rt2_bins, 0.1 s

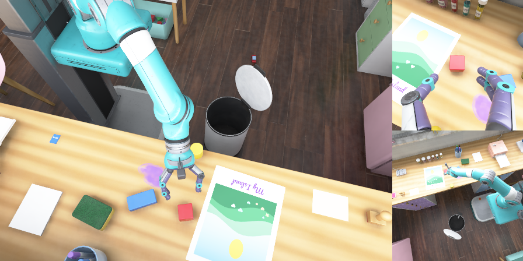R 490 -466 853, 22 -59 -78, -91 -41 6, 67, tips 0 -41 122, 10 40 123, -10 40 123. Camera 567 -617 1516, -12 44 -89, 97 25 0

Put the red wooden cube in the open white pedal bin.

0 128 128 128 129 127 126 94 128 128 128 128 128 128 128 128 128
